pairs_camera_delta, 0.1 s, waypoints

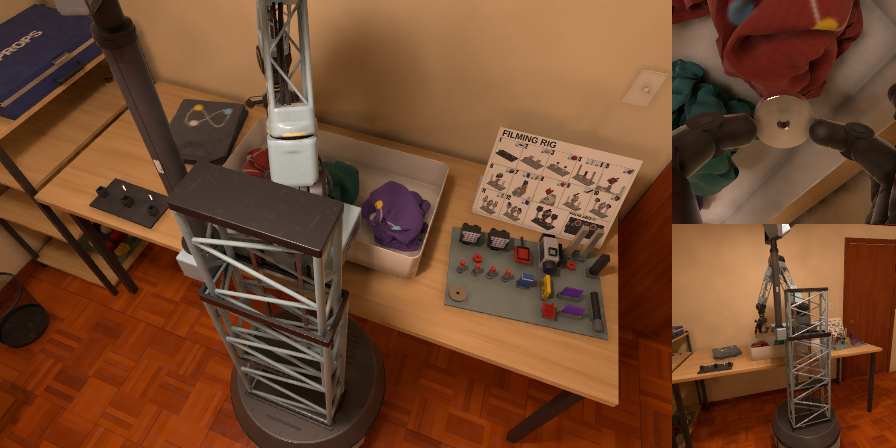R -177 -306 1466, 1 61 79, -22 -77 60, 41, tips 0 -34 158, 30 94 176, 0 30 161, -30 94 177. Base. Camera 1181, 0 -61 -79

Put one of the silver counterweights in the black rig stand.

position x=-126 y=+4 z=-1 rotation rx=+0.1 ry=+6.0 rz=+8.3 grip=-15 thumb thumb_x=+0 thumb_y=+9 thumb_z=-4 index index_x=+0 index_y=+1 index_z=+0 middle middle_x=+0 middle_y=-14 middle_z=-6 ring ring_x=+0 ring_y=+1 ring_z=-1 | base forward=+0 left=+0 turn_left=+0.0
